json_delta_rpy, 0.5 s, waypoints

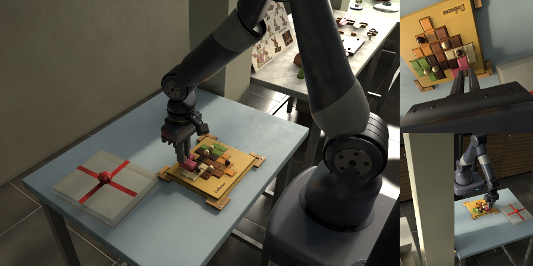R 449 70 50, 0 0 -100, 0 100 0, 13. Base. Camera 2 622 660, 46 -65 -60, -81 -58 0

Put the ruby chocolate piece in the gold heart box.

{"arm": {"position": {"x": 1.2, "y": -1.6, "z": -4.0}, "grip": 0.08}, "base": {"forward": -0.1, "left": 0.0, "turn_left": 0.0}}
